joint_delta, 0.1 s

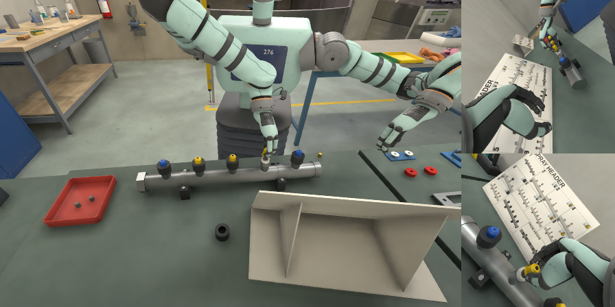R joints 126 27 -106 121 -140 69 -84, 385 67 140, 0 0 -100, 94 33 0, 13, tips 13 26 104, 20 51 105, 6 51 105. L joints 1 71 28 121 129 -100 7, 368 374 189, 0 0 -100, -64 77 0, 24, tips 12 -21 104, 20 -58 105, 6 -58 105. Torso joints 236. Base. Camera 860 45 528, -75 -13 -65, -18 98 0

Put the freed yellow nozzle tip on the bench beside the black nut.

R527546515501559483447487t500506498i499497499m500497499 L501501499500499501501501t500500500i500499500m500500500 B500500500
